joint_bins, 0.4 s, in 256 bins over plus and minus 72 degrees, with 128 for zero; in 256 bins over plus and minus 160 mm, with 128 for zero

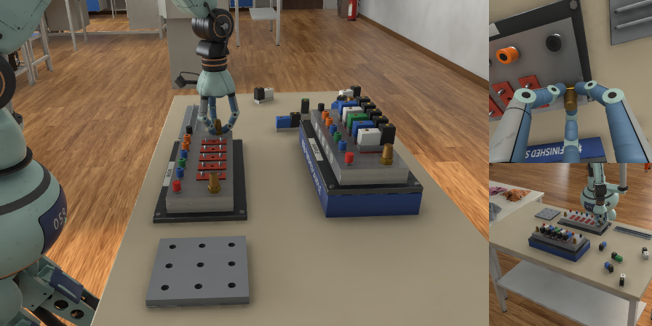R joints -29 27 107 -7 38 -8, 398 229 882, 0 -1 -100, 73 68 -1, 16, tips 0 -16 146, 14 7 146, -13 10 146. Torso joints 255. Base. Camera 381 -812 1294, 7 89 -44, 100 -9 -2

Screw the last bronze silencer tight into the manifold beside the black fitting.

128 128 128 129 127 177 4 128 128 129 127 130 128 125 126 129 128 128 128 128
